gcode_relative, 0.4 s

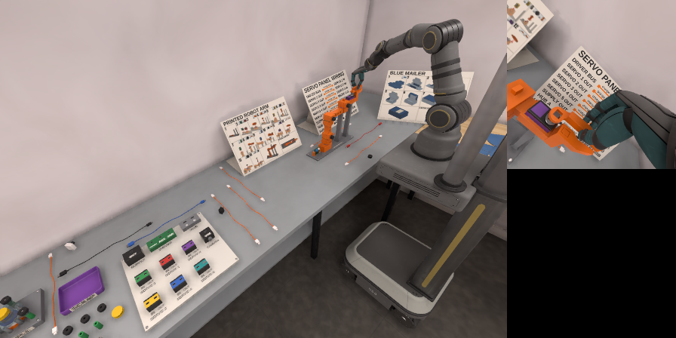R 533 -167 290, 0 1 -100, 100 -5 0, 6, tips 12 27 104, 18 47 105, 3 46 105. Base. Camera -158 997 785, 66 -42 -62, -61 -79 -11

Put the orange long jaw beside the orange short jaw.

G91 G1 X0.6 Y1.0 Z-4.5 A0.0 B0.0 C0.0 S0.0
